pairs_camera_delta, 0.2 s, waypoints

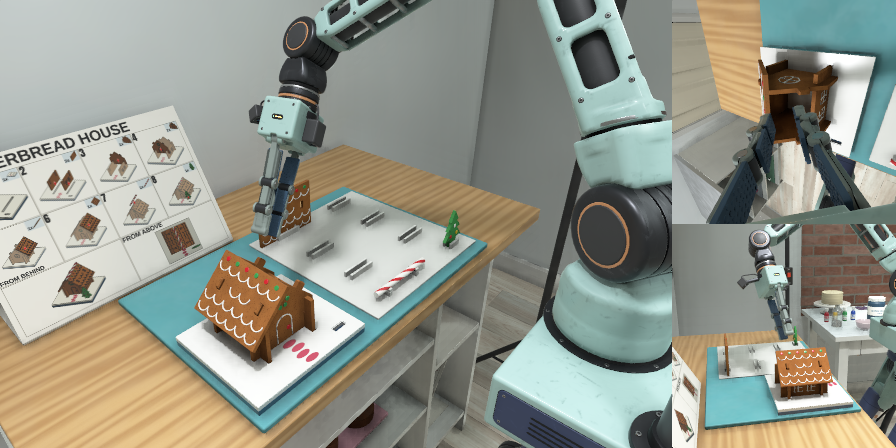R -104 -4 778, -24 97 -1, 36 10 93, 26. Base. Camera 579, -2 -86 -51

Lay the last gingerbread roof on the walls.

position x=-10 y=-11 z=+28 rotation rx=+8.1 ry=-9.7 rz=-11.8 grip=-1 | base forward=+0 left=+0 turn_left=+0.0
